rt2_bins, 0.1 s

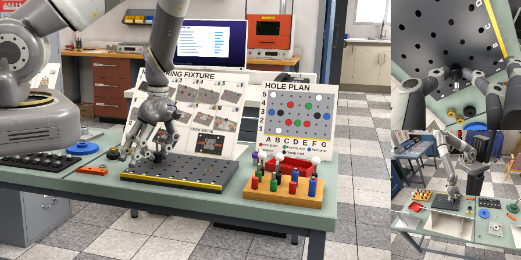R 445 218 34, -2 1 -100, -99 -17 2, 18, tips 0 -22 175, 30 99 175, 0 20 178, -30 99 175. Base. Camera -22 -921 440, 45 86 -26, 89 -46 1

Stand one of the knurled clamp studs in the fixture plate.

0 128 128 128 128 132 91 250 128 129 128 128 127 128 128 128 128 128 127 128 128 128 128
